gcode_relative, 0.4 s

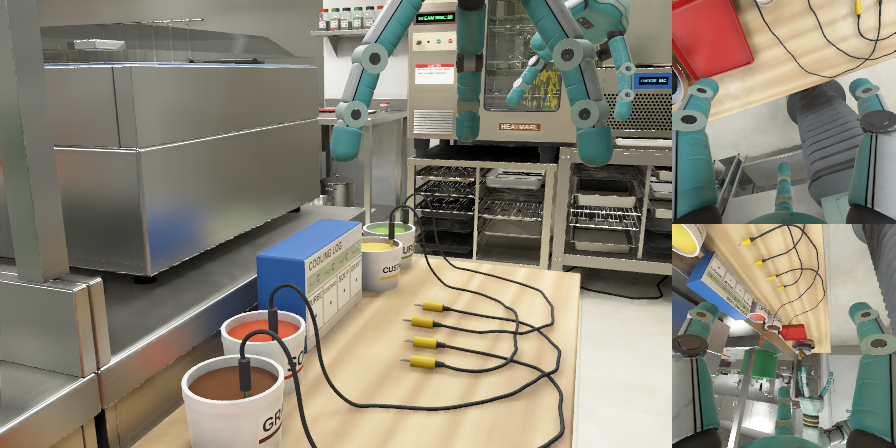R 415 -357 312, 37 47 -80, -56 80 21, 142, tips 0 -82 147, 71 41 147, -71 41 147. L 519 44 288, 0 0 -100, 0 -100 0, 142, tips 0 82 147, 71 -41 147, -71 -41 147. Camera 514 453 328, 21 -95 -24, -98 -22 -1

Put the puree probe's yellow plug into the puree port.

T1 G91 G1 X31.9 Y-1.9 Z4.4 A6.2 B-23.3 C1.8 S142.1
